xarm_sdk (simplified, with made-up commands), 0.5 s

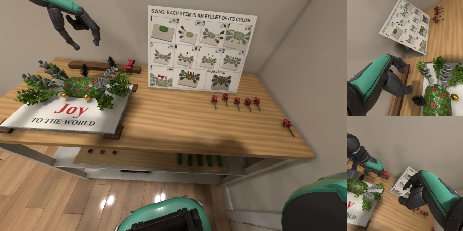R 522 74 1196, 9 -2 -100, 93 -35 9, 10, tips 15 29 124, 15 65 125, 6 44 74, -10 40 66, -21 39 59. L 683 151 984, 3 -7 -100, -33 94 -8, 44, tips 15 -17 124, 24 -76 125, 6 -76 125, -10 -40 66, -22 -39 59. Base. Head -14 36. Camera 204 -21 1157, 59 -20 -78, -23 -97 7
right.set_servo_cartesian([521.9, 74.4, 1196.1, 174.7, -0.7, 69.4])
right.set_gripper_position(93)
right.move_thumb(14.9, 28.7, 124.3)
right.move_index(15.2, 64.6, 125.4)
right.move_middle(6.2, 43.7, 74.2)
right.move_ring(-9.7, 40.3, 65.8)
right.move_little(-21.5, 39.3, 59.3)
left.set_servo_cartesian([683.2, 151.4, 984.2, -175.4, 0.4, -160.7])
left.set_gripper_position(389)
left.move_thumb(14.9, -16.9, 124.3)
left.move_index(24.0, -75.9, 125.2)
left.move_middle(5.9, -75.8, 125.3)
left.move_ring(-9.7, -40.1, 65.6)
left.move_little(-21.6, -39.2, 59.0)
base.move(0.0, 0.0, 0.0)
head.move(-14.1, 36.1)

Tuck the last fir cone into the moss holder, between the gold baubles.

right.set_servo_cartesian([521.8, 74.1, 1196.1, 174.7, -0.8, 69.5])
right.set_gripper_position(94)
right.move_thumb(15.0, 28.6, 124.3)
right.move_index(14.6, 64.8, 125.4)
right.move_middle(6.6, 42.8, 73.6)
right.move_ring(-9.8, 40.4, 65.0)
right.move_little(-21.3, 39.4, 59.4)
left.set_servo_cartesian([726.5, 132.2, 953.9, -177.2, 11.8, -151.9])
left.set_gripper_position(461)
left.move_thumb(14.8, -13.0, 124.3)
left.move_index(24.0, -80.4, 125.2)
left.move_middle(5.9, -80.7, 125.3)
left.move_ring(-9.7, -40.4, 65.1)
left.move_little(-21.3, -39.2, 58.7)
base.move(0.0, 0.1, 0.0)
head.move(-14.2, 36.1)
